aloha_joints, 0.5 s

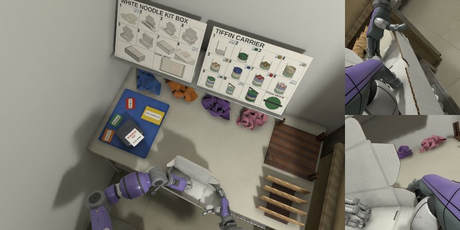R joints 40 29 -28 102 59 -41 37, 507 -28 836, -3 82 -57, 100 4 0, 96, tips 15 -33 110, 21 118 117, 4 111 123, -12 110 120. L joints 60 47 -45 103 72 -58 -49, 496 142 816, 24 3 -97, -18 98 -1, 84, tips 10 -1 126, 18 -97 127, 4 -102 126, -13 -104 122. Torso joints 419. Base. Camera 276 47 2332, 33 20 -92, 50 -86 -1
[1.044, 0.819, -0.786, 1.793, 1.257, -1.012, -0.856, 0.87, 0.010, -0.001, 0.126, 0.018, -0.097, 0.127, 0.004, -0.102, 0.126, -0.013, -0.104, 0.122, 0.693, 0.505, -0.484, 1.783, 1.022, -0.708, 0.647, 1.00, 0.015, -0.033, 0.110, 0.021, 0.118, 0.117, 0.004, 0.111, 0.123, -0.012, 0.110, 0.120, 0.419, 0.000, 0.000, 0.000]

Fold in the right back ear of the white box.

[1.032, 0.808, -0.797, 1.757, 1.263, -1.002, -0.885, 0.99, 0.015, 0.007, 0.125, 0.021, -0.102, 0.126, 0.004, -0.103, 0.126, -0.013, -0.105, 0.122, 0.698, 0.502, -0.486, 1.777, 1.023, -0.711, 0.646, 0.92, 0.016, -0.002, 0.124, 0.020, 0.093, 0.125, 0.004, 0.097, 0.125, -0.012, 0.107, 0.121, 0.419, 0.000, 0.000, 0.001]
